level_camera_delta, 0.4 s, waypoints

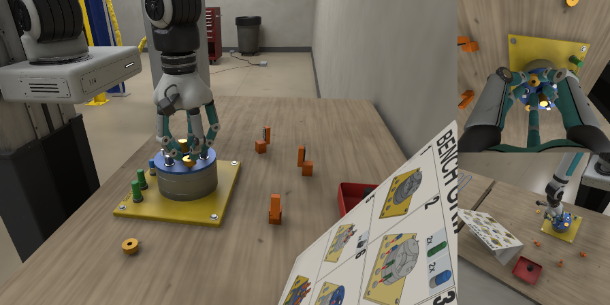R -88 267 540, 0 100 0, -51 0 86, 34, tips 0 -25 147, 24 -7 147, 15 20 147, -15 20 147, -24 -8 147. Base. Camera 392, -2 46 89, 100 4 0

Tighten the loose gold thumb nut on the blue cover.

R500500499500482500482t500509500i491503500m494493500r506492500l507503500
